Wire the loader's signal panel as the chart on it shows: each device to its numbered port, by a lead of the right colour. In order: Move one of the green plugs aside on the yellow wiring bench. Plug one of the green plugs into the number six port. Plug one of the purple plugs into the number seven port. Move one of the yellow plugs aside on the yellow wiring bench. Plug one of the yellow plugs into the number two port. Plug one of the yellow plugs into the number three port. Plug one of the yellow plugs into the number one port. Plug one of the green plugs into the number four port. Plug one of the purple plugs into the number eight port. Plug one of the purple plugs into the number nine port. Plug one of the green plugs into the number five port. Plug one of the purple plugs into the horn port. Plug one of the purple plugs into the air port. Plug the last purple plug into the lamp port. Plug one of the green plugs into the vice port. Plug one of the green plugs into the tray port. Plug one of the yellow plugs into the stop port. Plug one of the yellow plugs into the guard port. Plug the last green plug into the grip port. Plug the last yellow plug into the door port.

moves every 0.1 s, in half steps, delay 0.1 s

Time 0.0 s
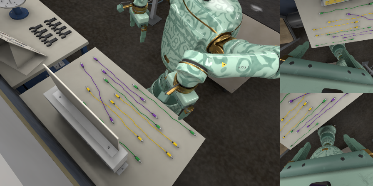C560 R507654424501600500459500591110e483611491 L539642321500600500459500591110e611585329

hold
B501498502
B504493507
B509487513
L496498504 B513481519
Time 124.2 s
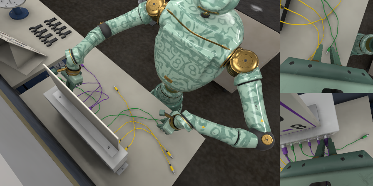C560 R421706365472591469427500569013e462675447 L543718328466591525560501580024e631663296

R496498496
R502498502
R504498504
hold
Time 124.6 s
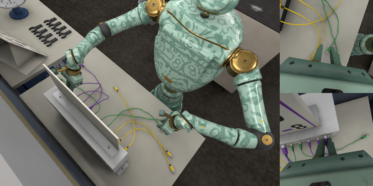C560 R421706365471590469427500569013e462675448 L542718327466591525560501580024e631663296

hold
R504498502500500498512
hold
hold
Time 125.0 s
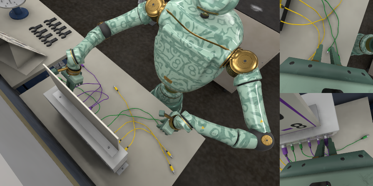C560 R421706365471590468427501569025e462675448 L542718327466591525560501580024e631663296

hold
R500498500
R502490502
R506478508
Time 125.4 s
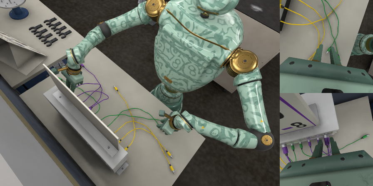C560 R421706366471590468427501569025e462675449 L542718327466591525560501580024e631663296

R516466518
R526462528500502500500
R530474546500508500500
R530488564500518500500
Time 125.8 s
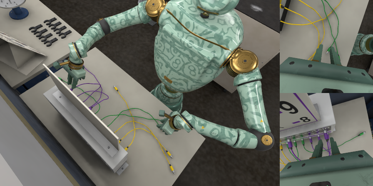C560 R425699370470590468428501570025e460673452 L542718327466591525560501580024e631663296

R522496580500534500500
R510502590502548498500
R498504588502554498500e504484552
R490504582502558500500
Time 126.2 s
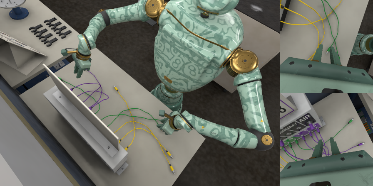C560 R429698388463590478451501587025e460669467 L542718328466591525560501580024e631663296

R486504582502560500500
R484504582500560498500
R484508582500560498500
R484518582502558500500
